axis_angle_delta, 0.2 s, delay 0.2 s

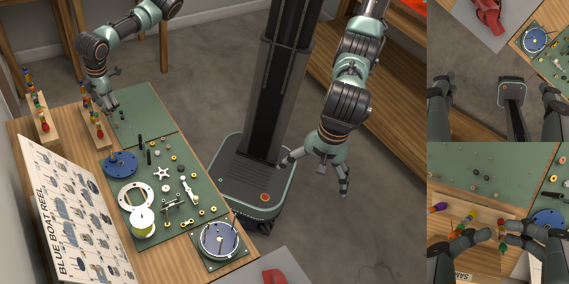R 529 -435 125, 0 0 -100, 32 95 0, 17, tips 0 -17 129, 12 17 131, -12 17 131. L 657 237 311, 0 0 -100, 0 -100 0, 126, tips 0 75 145, 12 -74 147, -12 -74 147. Base. Camera 1242 185 1007, -63 -21 -75, -39 92 7

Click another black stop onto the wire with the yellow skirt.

right position: -7.1 0.1 -5.9; rotation: 0.81 0.59 -0.01 0.2; gripper: 1.7; thumb: 0.0 0.1 0.0; index: 0.0 0.0 0.0; middle: 0.0 0.0 0.0
left position: 0.0 0.0 0.0; rotation: -0.01 -1.00 0.02 0.1
